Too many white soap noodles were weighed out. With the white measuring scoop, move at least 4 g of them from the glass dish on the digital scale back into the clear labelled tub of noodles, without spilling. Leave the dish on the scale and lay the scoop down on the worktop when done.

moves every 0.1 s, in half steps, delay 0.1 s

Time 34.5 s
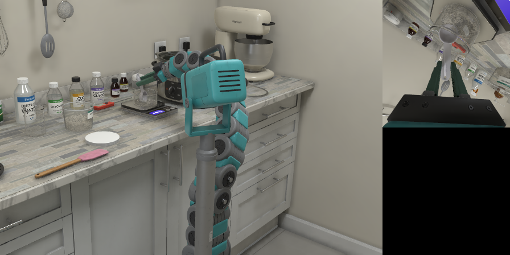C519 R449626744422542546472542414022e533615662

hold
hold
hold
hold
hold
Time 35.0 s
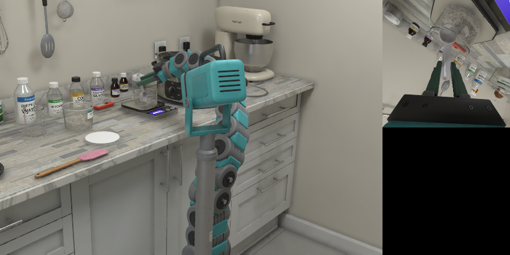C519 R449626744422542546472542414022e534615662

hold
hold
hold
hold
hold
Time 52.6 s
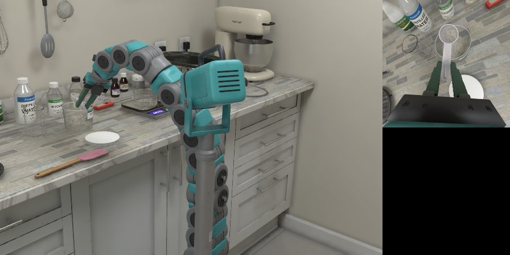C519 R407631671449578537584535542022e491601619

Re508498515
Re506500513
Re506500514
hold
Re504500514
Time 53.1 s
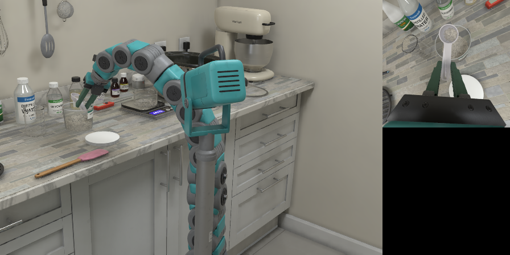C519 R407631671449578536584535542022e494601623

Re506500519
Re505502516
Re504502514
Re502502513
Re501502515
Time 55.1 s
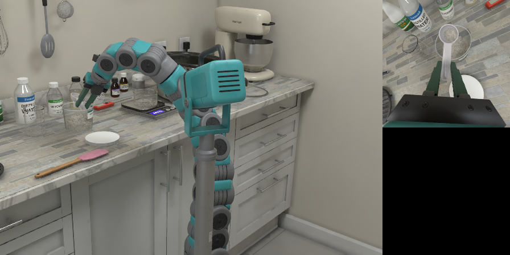C519 R406631671449578536583535542022e495605640

Re494506513
R498500499499504504500e496508513
R487502496494518517500e506512514
R475504494490532532500
R471504493486534537500
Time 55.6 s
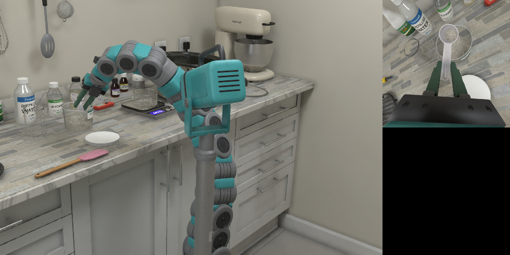C519 R404631670446574540584544533022e495608645

R471502493483532541500
R474500496480532542500
R475494498478530541500
R477492501478528541500
R480490504476528543500
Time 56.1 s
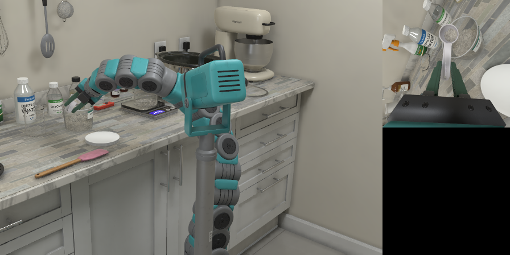C519 R396632669434558548566575499022e499610643

R484490505476526543500
R487486508476524543500e514506494
R491486510473522544500
R494484511473520544500
R498482512473518544500
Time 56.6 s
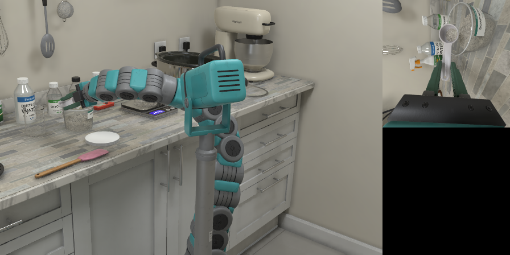C519 R391628670426541554527591467022e502611640

R502482513471518543500
R506476514473516546500e523502482
R510474514473512546500e526502479
R514478515473510546500e527502469
R518476516472510548500e526502460
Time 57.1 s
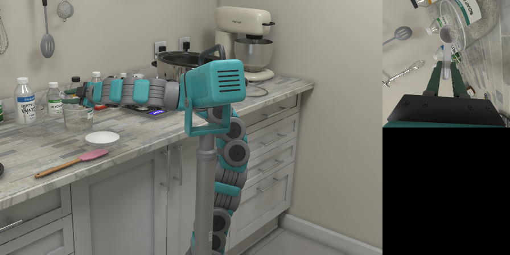C519 R392623673421522557482581444022e508611634

R520480517472506548500e523504461
R524484518474504546500e526512485
R527488519474502546500e529520520
R524492518476500543500
R513492511486500525500
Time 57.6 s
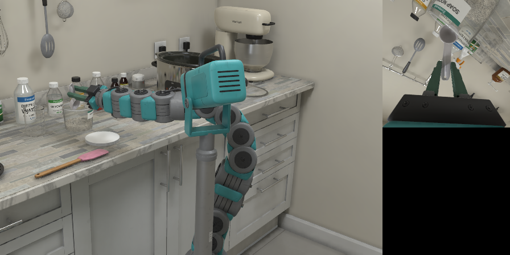C519 R398619677419500558449549429022e515614628

R505496504
R503496503499502502500
hold
hold
hold
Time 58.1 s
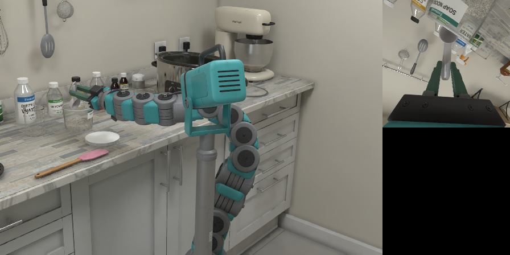C519 R399618678419496559446543428022e516616632

hold
R494486498507500485500e496486486
R487470494514500469500e485472481
R484464491518500464500e481474500
R486470491523500461500e477482520
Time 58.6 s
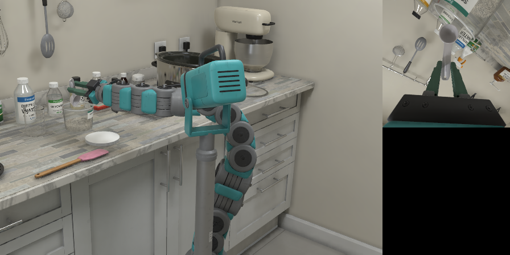C519 R397614677419505559453555431022e515613630

R487480494527500456500e469484519
R491496495529500450500e463484509
R497514495530498445500e463488503
R507526498532496441500
R517534506532496439500
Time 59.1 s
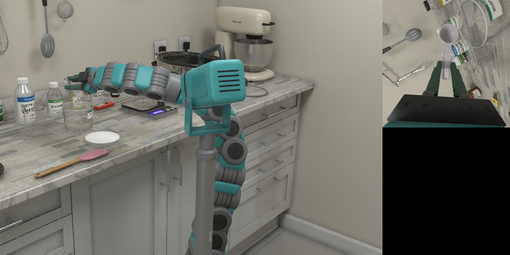C519 R395613675425527560489585448022e507609636

R529534514530496438500
R540538519527494435500
R549540524525494435500
R558538527523492434500
R568536530519490435500
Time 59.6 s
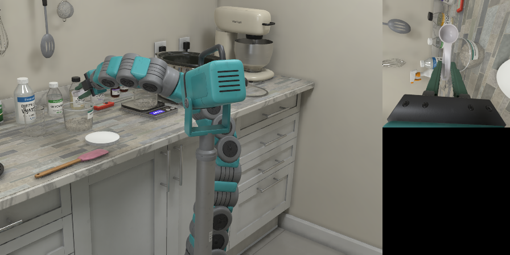C519 R405622679443550565545585473022e502607636

R573532534515488435500e491498516
R574528537510484438500e492498518
R572524536506484443500e498494506
R569522533505482447500e501492496
R569526535501480450500e506492500
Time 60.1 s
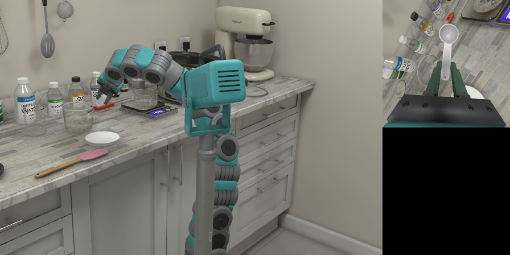C519 R424630688466569564586550492022e502606640

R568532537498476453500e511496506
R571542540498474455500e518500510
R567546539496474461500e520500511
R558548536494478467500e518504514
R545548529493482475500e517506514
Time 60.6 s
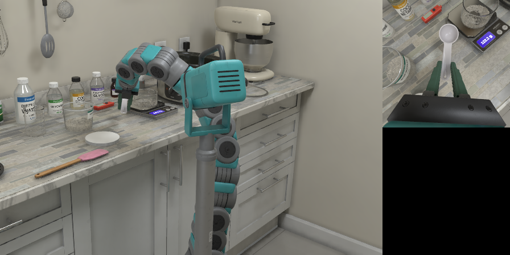C519 R442641698483581556598511514022e507605642

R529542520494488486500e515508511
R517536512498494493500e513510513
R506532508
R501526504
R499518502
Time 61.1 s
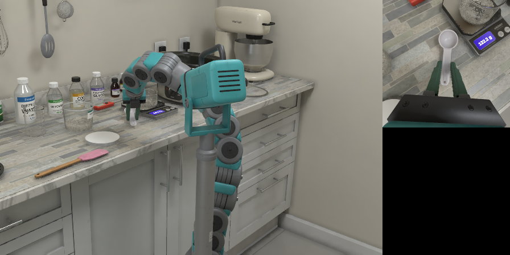C519 R447652702488584553598501522019e511608645

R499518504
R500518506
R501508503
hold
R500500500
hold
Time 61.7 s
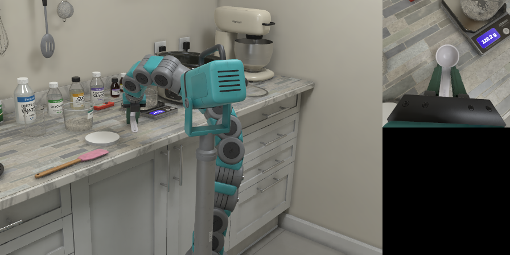C519 R447655702487584553598501521019e512609646

hold
R499494510
R498490520
R493492534
R492494544
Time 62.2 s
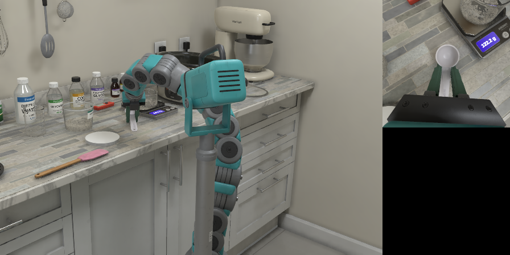C519 R446654705488584553598501522019e510609647

R490500543
R492506537
R496506524
R498504512
hold
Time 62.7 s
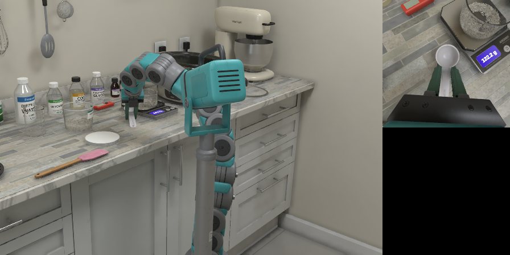C519 R444655715488584552598501521019e505611652

R499500502
hold
hold
R499498502500500500515
R501498503500500500507
R502500501
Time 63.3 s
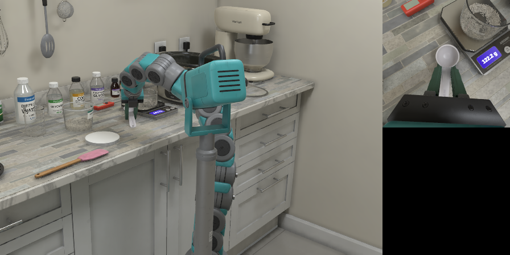C519 R444655715488584552598501522021e505611652

hold
hold
R500498500500500500503
hold
hold
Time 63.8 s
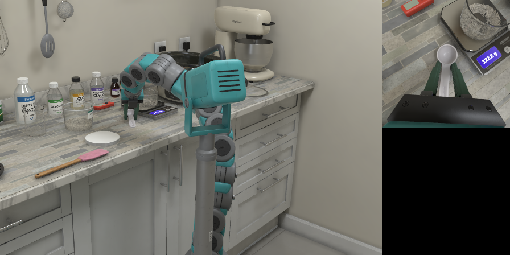C519 R444655715488584553598501522028e505611652

hold
hold
R503498499500500500510
hold
hold
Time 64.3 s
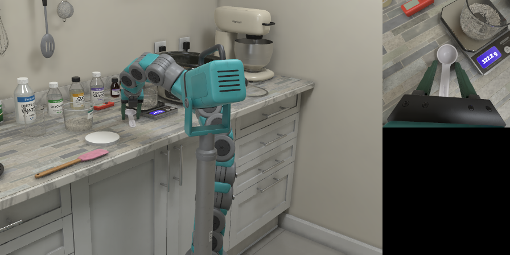C519 R444655715488584553598501522046e505611652

hold
R502500501499500502516
hold
hold
hold
hold
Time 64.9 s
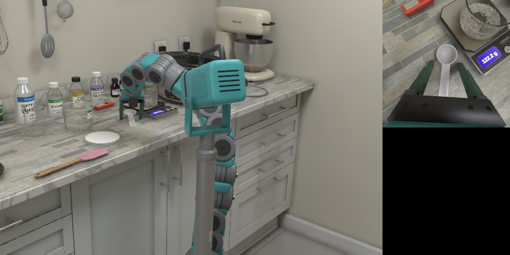C519 R444655715487584552598501522062e506611653

hold
R502482492500500500507
R506464483502500501514
R508452475
R510448470504500499518
R510442461510496501500
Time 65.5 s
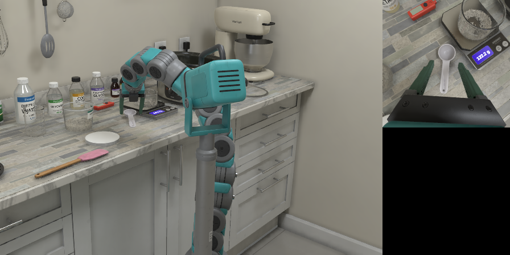C519 R445647711487584553598502522062e505608649

R510432455515494505500
R512424449519492506500
R510428449520492504500
R509456467511494504500
R505484491504498501500
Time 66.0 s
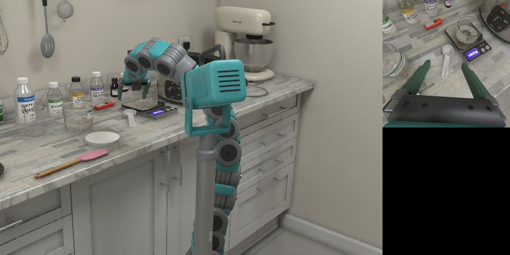C519 R447629698480573565596501528080e512602635

hold
hold
hold
hold
hold
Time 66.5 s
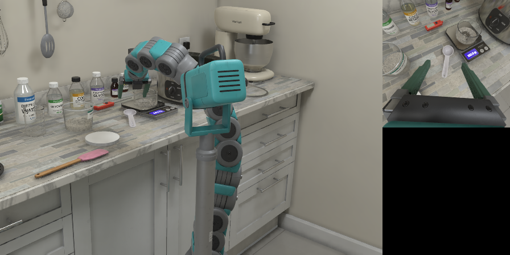C519 R448628698480573565596501528080e513602633

hold
hold
hold
hold
hold
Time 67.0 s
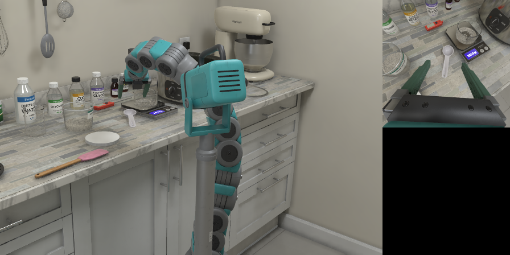C519 R448628698480573565596501528080e513602633

done
